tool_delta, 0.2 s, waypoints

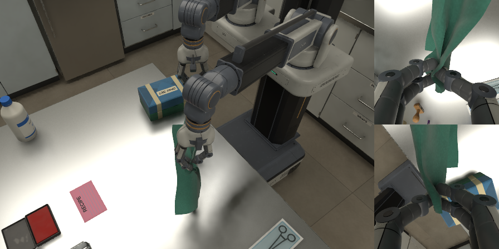R 16 699 759, 0 100 0, -100 0 -5, 0, tips 0 -6 143, 12 7 144, -12 7 144. L 11 721 462, -8 99 -9, 98 9 16, 0, tips 0 6 144, 12 -7 145, -12 -7 145. Camera 1810, 0 77 64, 100 0 0

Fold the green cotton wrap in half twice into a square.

R500485513500500500500t500506497i500496498m500496498 L499517513495503500500t500492496i500507497m500507497
